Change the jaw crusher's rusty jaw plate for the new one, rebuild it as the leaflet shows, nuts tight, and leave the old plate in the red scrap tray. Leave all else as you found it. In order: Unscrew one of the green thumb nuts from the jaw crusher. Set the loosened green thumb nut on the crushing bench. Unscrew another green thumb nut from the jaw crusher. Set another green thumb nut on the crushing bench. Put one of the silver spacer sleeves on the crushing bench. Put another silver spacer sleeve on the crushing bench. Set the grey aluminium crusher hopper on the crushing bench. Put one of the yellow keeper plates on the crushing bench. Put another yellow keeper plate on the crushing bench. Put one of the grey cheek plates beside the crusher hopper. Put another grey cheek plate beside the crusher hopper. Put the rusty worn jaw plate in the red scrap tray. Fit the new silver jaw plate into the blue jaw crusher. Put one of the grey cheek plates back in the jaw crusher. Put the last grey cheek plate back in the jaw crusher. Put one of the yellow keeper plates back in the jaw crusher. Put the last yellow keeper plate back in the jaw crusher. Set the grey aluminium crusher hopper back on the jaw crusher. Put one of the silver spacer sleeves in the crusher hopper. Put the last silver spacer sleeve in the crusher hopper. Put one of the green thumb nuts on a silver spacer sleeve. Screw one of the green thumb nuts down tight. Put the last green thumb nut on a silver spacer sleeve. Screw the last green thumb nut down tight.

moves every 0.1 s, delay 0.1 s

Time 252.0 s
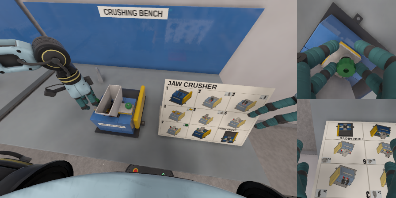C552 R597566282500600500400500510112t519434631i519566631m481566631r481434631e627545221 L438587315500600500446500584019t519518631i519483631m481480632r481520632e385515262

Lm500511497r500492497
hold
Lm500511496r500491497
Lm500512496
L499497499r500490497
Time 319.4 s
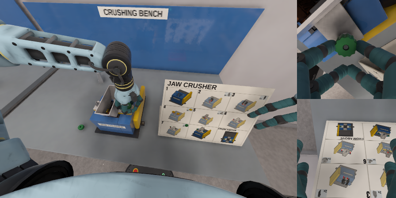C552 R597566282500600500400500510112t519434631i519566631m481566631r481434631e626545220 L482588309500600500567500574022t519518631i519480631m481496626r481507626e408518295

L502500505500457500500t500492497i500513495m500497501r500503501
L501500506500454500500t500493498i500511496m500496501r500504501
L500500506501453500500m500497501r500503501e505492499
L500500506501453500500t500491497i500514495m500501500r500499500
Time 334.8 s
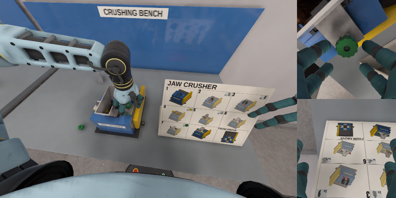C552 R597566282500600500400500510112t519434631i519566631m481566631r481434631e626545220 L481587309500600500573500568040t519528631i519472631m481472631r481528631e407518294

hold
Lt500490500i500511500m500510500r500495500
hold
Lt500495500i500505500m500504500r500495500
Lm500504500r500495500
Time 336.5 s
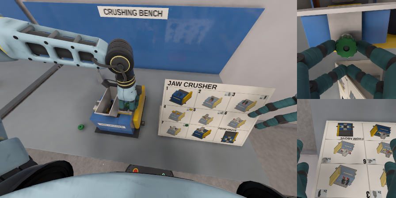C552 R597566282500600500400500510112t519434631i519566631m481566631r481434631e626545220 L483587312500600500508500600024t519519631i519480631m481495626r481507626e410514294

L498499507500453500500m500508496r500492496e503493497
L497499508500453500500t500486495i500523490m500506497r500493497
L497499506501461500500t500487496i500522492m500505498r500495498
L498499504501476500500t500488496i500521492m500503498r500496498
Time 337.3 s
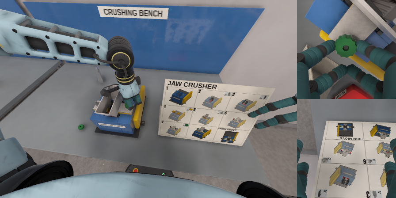C552 R597566282500600500400500510112t519434631i519566631m481566631r481434631e626545221 L482587315500600501448499586024t519519631i519479631m481494627r481508627e412511293

L499500500500503500500t500494498i500512496
L500500498500516500500t500498500i500504499m500500499
L501500495500530500500t500501500i500499500m500500499e496508504
L501500493500541500500t500503500i500498500m500497500r500502500
L501500492500546500500t500505500i500496500m500495501r500505501
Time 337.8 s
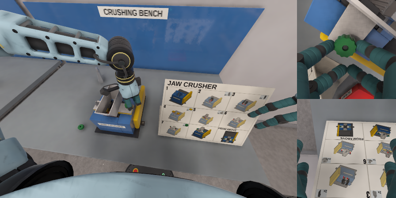C552 R597566282500600500400500510112t519434631i519566631m481566631r481434631e626545220 L482587314500600500466500594027t519520631i519477632m481493627r481509627e411512293

L500500492500548500500t500510500i500492500m500484503r500514503
L499499492500548499500t500507500i500494499m500483503r500515503e494510504
L498499492500547499500t500503500i500498500m500485503r500513503
L497500492500547500500r500509502
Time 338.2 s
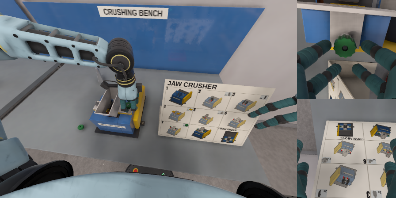C552 R597566282500600500400500510112t519434631i519566631m481566631r481434631e626545220 L483587312500600500520500598042t519529631i519471631m481479630r481521630e409515294

L496500492500546500500i500501500m500495501e493510502
L495500492500544500500
L496500494500532500500
hold
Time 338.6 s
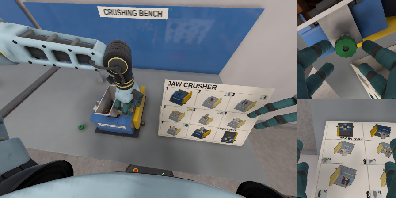C552 R597566282500600500400500510112t519434631i519566631m481566631r481434631e626545220 L482588309500600500567500575040t519528631i519472631m481473631r481527631e407518295

hold
hold
Lm500499500
hold
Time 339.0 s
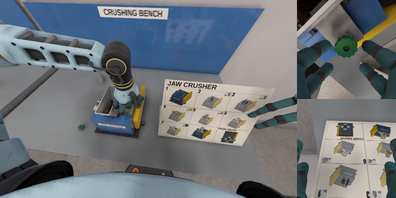C552 R597566282500600500400500510112t519434631i519566631m481566631r481434631e626545220 L481588309500600500573500568040t519528631i519472631m481472631r481527631e407518295

Lt500490500i500511500m500510500r500495500
hold
Lt500495500i500506500m500505500r500495500
Li500504500m500504500r500495500
Li500501499r500495500
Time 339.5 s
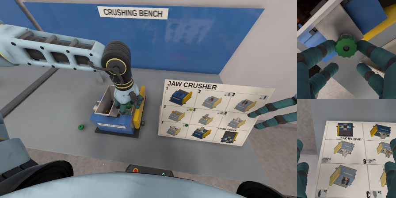C552 R597566282500600500400500510112t519434631i519566631m481566631r481434631e626545220 L481588309500600500573500568026t519521631i519479632m481480631r481522631e407518295

Lt500493498i500510497m500508498r500492498
Lt500482493i500526489m500523490r500478490
Lt500474488i500538479m500534480r500467481
L500499500500492500500t500476489i500535480m500526484r500474485
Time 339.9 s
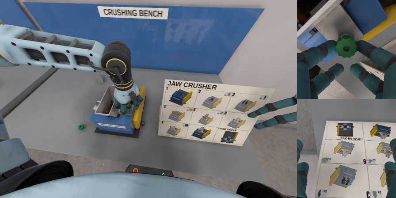C552 R597566282500600500400500510112t519434631i519566631m481566631r481434631e626545220 L481588309500600500573500568022t519519630i519481631m481496626r481507626e407518295

L501499502500478500500t500481492i500530485m500513493r500487493
L503499504500464500500t500484494i500526488m500508496r500491496e505495500
L503500505501456500500t500485495i500523490m500506498r500494498
L503500506501454500500t500487495i500521491m500504498r500495498
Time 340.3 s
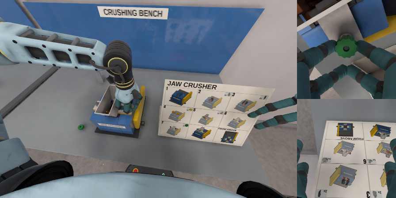C552 R597566282500600500400500510112t519434631i519566631m481566631r481434631e626545220 L482588310500600500547500588022t519519630i519481631m481495626r481507626e409517295

L502500507501454500500t500488496i500520492m500503499r500497499e506492499
L501500507500453500500t500489496i500518493m500501499r500498499
L500500507500453500500t500490497i500517494r500499500
L499499507501453500500t500491497i500516494m500500499r500500499e504493497
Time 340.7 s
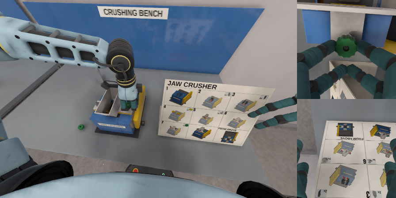C552 R597566282500600500400500510112t519434631i519566631m481566631r481434631e627545220 L483588313500600500495500600023t519519630i519480631m481494626r481508627e411514294

L497499507501453500500
L497499505501461500500m500501500r500499500
L498500503500476499500t500489497i500520493m500504499r500496499
Lt500487496i500522491m500506498r500494498
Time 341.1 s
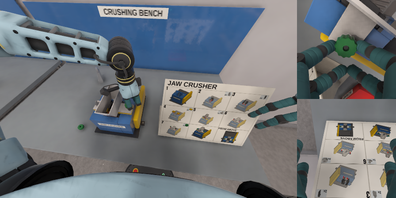C552 R597566282500600500400500510112t519434631i519566631m481566631r481434631e626545221 L482587315500600501451499587023t519519630i519480631m481494626r481508627e412511293

L499500500500497500500
Lt500489496i500520492m500503498r500497498
Lt500490497i500517494m500501500r500499500
L500500499500503500500t500493498i500513496m500499500r500500499
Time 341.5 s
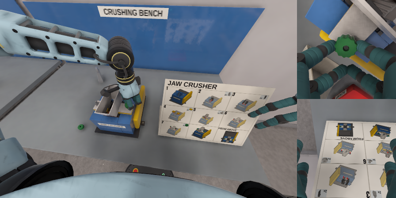C552 R597566282500600500400500510112t519434631i519566631m481566631r481434631e626545221 L482587315500600500448500586023t519519631i519480631m481495626r481508627e412511293

L501499497500516500500t500498499i500504499m500501500r500499500
L501499495500530500500t500501500i500499500m500499500r500501500e497506504
L502499493500541500500t500503500i500497500m500498500r500503500
L501499492500545500500t500505500i500495500m500495500r500505500
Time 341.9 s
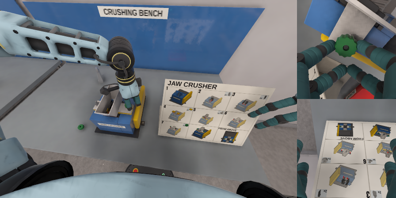C552 R597566282500600500400500510112t519434631i519566631m481566631r481434631e626545220 L483587314500600500473500596027t519521631i519478631m481493627r481509627e411512293

L500500492500547499500t500510500i500491500m500484503r500514503e494510504
L498500491500547499500t500507500i500493499m500483503r500515503
L497500491500547500500t500503500i500497499m500485503r500513503
L496499492500547500500m500491502r500508502e493510502
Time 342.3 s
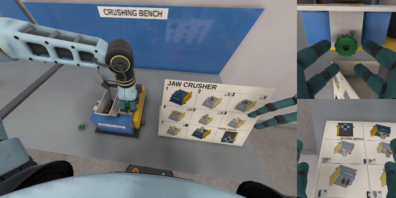C552 R597566282500600500400500510112t519434631i519566631m481566631r481434631e626545220 L483588311500600500527500596042t519529631i519471631m481478630r481523630e410515294

L495499492500547500500i500501500m500495501r500505501
L495499493500544500500m500497501r500503501
L496499495500531500500
L497499497500517500500
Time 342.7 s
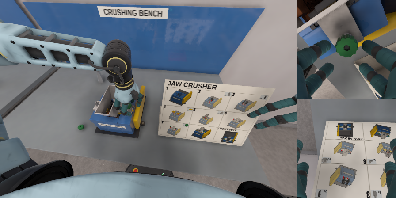C552 R597566282500600500400500510112t519434631i519566631m481566631r481434631e626545220 L481587309500600500569500572041t519528631i519472631m481473631r481527631e408518294

Lm500499500
hold
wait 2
Lt500490500i500511500m500510500r500490500
Lt500492498i500512497m500513497r500487497
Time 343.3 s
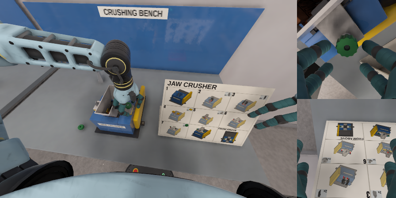C552 R597566282500600500400500510112t519434631i519566631m481566631r481434631e626545220 L481587309500600500573500568040t519528631i519472631m481472631r481528631e407518294

Lt500497500i500503500m500504500r500496500
Li500501500m500504500r500496500
Lt500487496i500519494m500517494r500483494
Lt500474488i500537480m500535480r500464480
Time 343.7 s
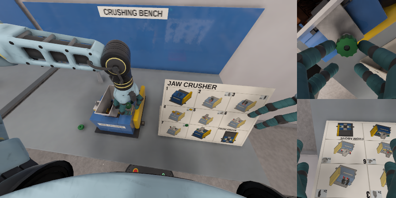C552 R597566282500600500400500510112t519434631i519566631m481566631r481434631e626545220 L481587309500600500573500568029t519523631i519478630m481481630r481519631e407518294

Lt500467482i500546468m500541469r500458469
Lt500469484i500543470m500528479r500472478
L501499499500492499500t499470485i500543471m500527481r500473480
L502499501500477500500t499472487i500541474m500525483r500474482e503499501
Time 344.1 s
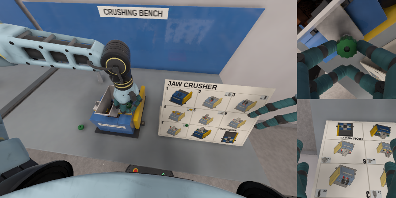C552 R597566281500600500400500510112t519434631i519566631m481566631r481434631e626545220 L481587309500600500573500568022t519519629i519482630m481495625r481505625e407518294

L503500503500464500500i500540475m500524484r500475483
L504500504501456500500t500474488i500539476m500523485r500476484
L503500505501454500500t500475489i500537478m500522486r500478485e506492500
L503499506501453500500t500476489i500536479m500521486r500479486
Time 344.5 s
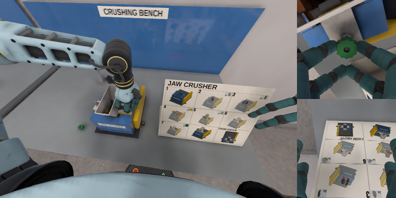C552 R597566281500600500400500510112t519434631i519566631m481566631r481434631e627545220 L482587310500600500541500591022t519519629i519481630m481495626r481505626e409516294

L502499507500453500500t500477490i500535480m500520487r500480487
L501500507500452499500t500477491i500534481m500519488r500481488e505493498
L500500507501452499500t500478491i500534482
L498499507501452500500m500518489r500482489
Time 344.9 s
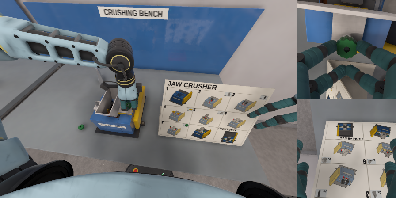C552 R597566282500600500400500510112t519434631i519566631m481566631r481434631e627545220 L482587313500600500489500599022t519519630i519481630m481495626r481505626e411513294

L498499506500461500500t500479491i500533483m500517490r500483489e503494497
L499499504500475500500t500480492i500532484m500516491r500484490
Li500531484m500515491
Lt499481493i500531485r500485492
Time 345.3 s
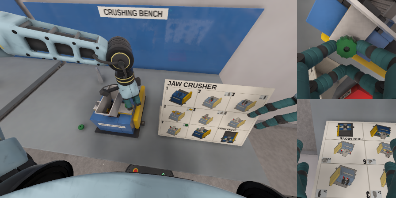C552 R597566282500600500400500510112t519434631i519566631m481566631r481434631e626545220 L482587314500600500450500587022t519519630i519481630m481495626r481505626e412512293

Li500530485m500514492
Lt499482493r500486492
Li500529486m500513493
L501497501r500487492
L501495501t500483494i500528487r500487493
L501493501
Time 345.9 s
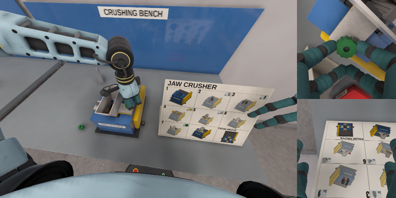C552 R597566282500600500400500510112t519434631i519566631m481566631r481434631e627545220 L482587314500600500449500586023t519519630i519480631m481494626r481505626e412511293

L500500499500500500500i500528487m500512494r500488493
L501500500t500484494i500528487m500511494
L501500500
hold
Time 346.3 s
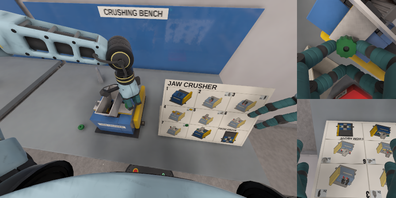C552 R597566282500600500400500510112t519434631i519566631m481566631r481434631e627545220 L482587314499600500448500586023t519519630i519480631m481494626r481505626e412511293

hold
hold
L503499499501515499500t500486495i500524489m500510495r500490494
L504499497502531499500t500494498i500511497m500504498r500496498
L504500495502542499500t500501500i500499500m500499500r500501500e496508504
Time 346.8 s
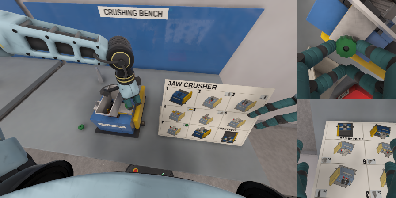C552 R597566282500600500400500510112t519434631i519566631m481566631r481434631e627545220 L482587314500600500461500592023t519519630i519480631m481494626r481506626e412512293

L504500494501546499500t500503500i500497500m500497500r500503500
L502500493500547499500t500504500i500496500m500496500r500504500
L500500491500547500500t499509500i500492499m500486502r500515502e495510503
L498500491500547500500t499506501i500492500m500484504r500516504
